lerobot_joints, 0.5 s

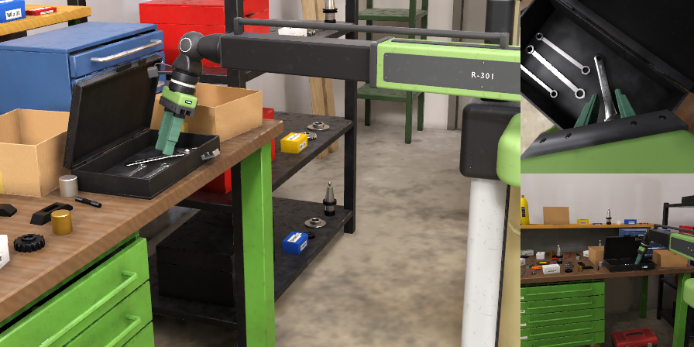R joints 97 360 17 -79 -62, 8 -932 37, 26 -23 -94, -61 -79 2, 36. Torso joints 657. Camera 1653 73 606, -86 -39 -32, -41 91 -3
{"j1.pos": 97.1, "j2.pos": 360.3, "j3.pos": 17.0, "j4.pos": -78.8, "j5.pos": -61.6, "grip.pos": 32, "t1.pos": 657.4}

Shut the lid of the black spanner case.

{"j1.pos": 97.1, "j2.pos": 360.1, "j3.pos": 16.9, "j4.pos": -78.9, "j5.pos": -61.5, "grip.pos": 32, "t1.pos": 684.7}
